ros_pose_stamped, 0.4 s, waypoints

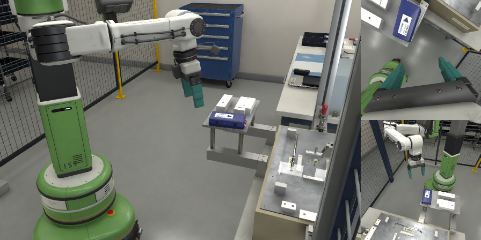R 657 379 125, 7 15 -99, 99 -11 5, 88. Camera 1475 0 515, -82 34 -46, 39 92 -2
pose: {position: {x: 0.6569, y: 0.3794, z: 0.1247}, orientation: {x: -0.741, y: -0.667, z: -0.076, w: 0.033}}
gripper: {position: 0.0880}

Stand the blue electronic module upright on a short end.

pose: {position: {x: 0.6474, y: 0.4753, z: 0.1118}, orientation: {x: -0.874, y: -0.474, z: -0.093, w: 0.043}}
